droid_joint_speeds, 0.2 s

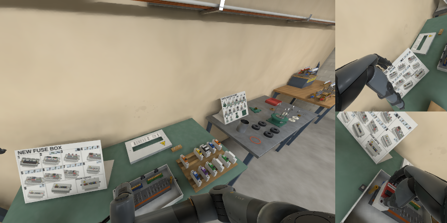R joints 29 14 -81 102 -6 -82 79, 386 130 943, 0 0 -100, 97 23 0, 39, tips 16 19 124, 26 74 125, 6 74 124, -14 43 56. L joints -21 73 49 122 91 -84 2, 430 466 1302, 0 0 -100, -97 26 0, 96, tips 17 13 122, 29 -106 123, 6 -107 125, -18 -107 121. Torso joints 831. Base. Head -14 34. Camera 136 -21 1604, 80 -20 -56, -25 -97 0

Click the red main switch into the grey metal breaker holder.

[-0.02, 0.03, -0.01, -0.03, -0.03, 0.09, 0.03, 0.74, 0.000, 0.000, 0.000, 0.000, 0.000, 0.000, 0.000, 0.000, 0.000, 0.000, 0.000, 0.000, 0.00, 0.00, 0.00, 0.00, 0.00, 0.00, 0.00, 0.00, 0.000, 0.000, 0.000, 0.000, 0.000, 0.000, 0.000, 0.000, 0.000, 0.000, 0.000, 0.000, 0.000, 0.000, 0.000, 0.00, 0.00, 0.00]
